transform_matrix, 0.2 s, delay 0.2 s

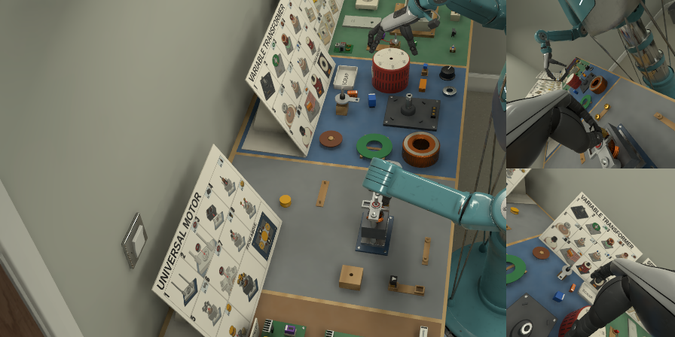R 419 -209 1048, 0 0 -100, 100 0 0, 96, tips 15 -12 123, 21 106 124, 4 106 125. L 366 291 1005, 9 -7 -99, 3 100 -6, 5, tips 16 -33 124, 16 -61 125, 7 -45 63. Base. Camera 262 1402 2280, 25 -65 -72, -96 -26 -10
right matrix: 0.000 1.000 0.000 0.419 1.000 0.000 0.000 -0.209 0.000 0.000 -1.000 1.048; gripper: 0.096; thumb: 0.015 -0.012 0.123; index: 0.021 0.106 0.124; middle: 0.004 0.106 0.125
left matrix: -0.995 0.035 0.090 0.366 0.029 0.997 -0.065 0.291 -0.092 -0.062 -0.994 1.005; gripper: 0.005; thumb: 0.016 -0.033 0.124; index: 0.016 -0.061 0.125; middle: 0.007 -0.045 0.063
base: 0.000 0.000 0.000

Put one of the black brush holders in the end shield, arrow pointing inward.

left matrix: -0.994 0.044 0.100 0.366 0.036 0.996 -0.080 0.293 -0.103 -0.076 -0.992 0.997; gripper: 0.000; thumb: 0.016 -0.045 0.121; index: 0.018 -0.047 0.120; middle: 0.006 -0.045 0.063
